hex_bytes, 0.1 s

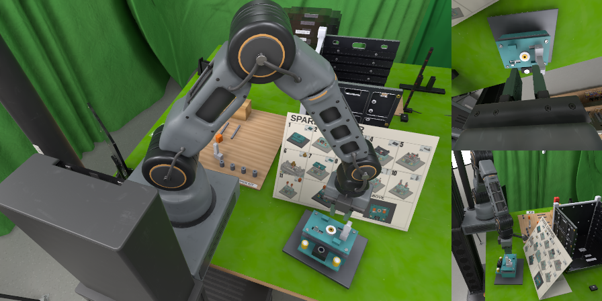R 247 656 413, 0 100 0, 86 0 -50, 22. Base. Camera 851, -5 71 70, 100 7 0

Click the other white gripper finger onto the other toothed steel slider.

87D6E582C7FB7FF72FAD4800800800
